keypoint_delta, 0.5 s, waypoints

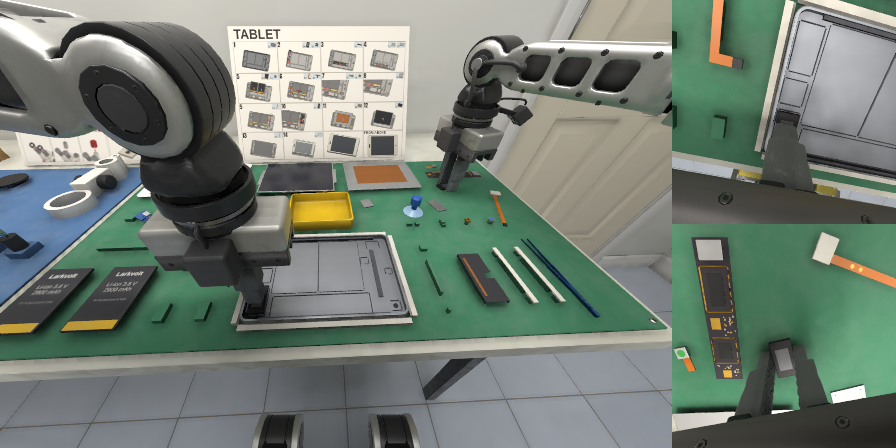R 238 248 416, 1 100 1, 25 0 -97, 20. L -98 237 148, 0 100 0, 100 0 5, 0. Base. Head 0 41. Camera 260, 0 66 75, 100 0 0

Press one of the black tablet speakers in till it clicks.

R500500500501500496499500505 L501508499500500500500500500 B500500500
